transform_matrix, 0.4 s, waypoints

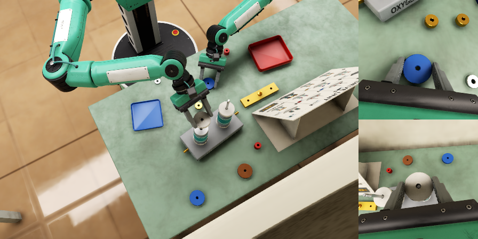R 761 -137 257, 67 7 -74, 11 -99 0, 55. L 559 31 16, 47 -47 -75, -71 -71 0, 55. Base. Camera 1042 -342 1155, -33 15 -93, 51 86 -5
right matrix: 0.738 0.106 0.667 0.761 0.078 -0.994 0.071 -0.137 0.671 0.000 -0.742 0.257; gripper: 0.055
left matrix: 0.530 -0.706 0.470 0.559 -0.526 -0.708 -0.471 0.031 0.665 0.003 -0.746 0.016; gripper: 0.055
base: 0.000 0.000 0.000

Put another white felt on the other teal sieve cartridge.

right matrix: 0.737 0.106 0.667 0.761 0.078 -0.994 0.071 -0.137 0.671 0.000 -0.741 0.251; gripper: 0.045
left matrix: 0.531 -0.706 0.469 0.559 -0.526 -0.709 -0.470 0.031 0.664 0.003 -0.747 0.015; gripper: 0.046
